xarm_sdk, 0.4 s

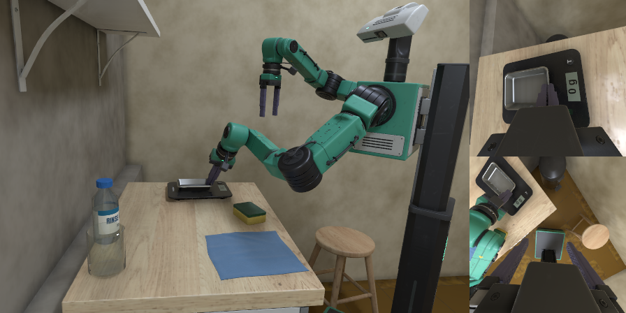R 446 64 293, 0 0 -100, 0 -100 0, 80. L 561 250 43, 53 -11 -84, -62 -73 -29, 1. Camera -159 1100 398, 57 -79 -22, -80 -59 5
right.set_servo_cartesian([446.4, 64.5, 292.8, 179.9, 0.1, 0.1])
right.set_gripper_position(850)
left.set_servo_cartesian([560.6, 250.1, 42.8, -160.9, -26.8, -49.4])
left.set_gripper_position(10)

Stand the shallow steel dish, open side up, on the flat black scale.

right.set_servo_cartesian([446.3, 64.4, 292.9, 179.9, 0.1, 0.1])
left.set_servo_cartesian([560.8, 250.1, 41.9, -161.0, -26.7, -49.3])
left.set_gripper_position(169)
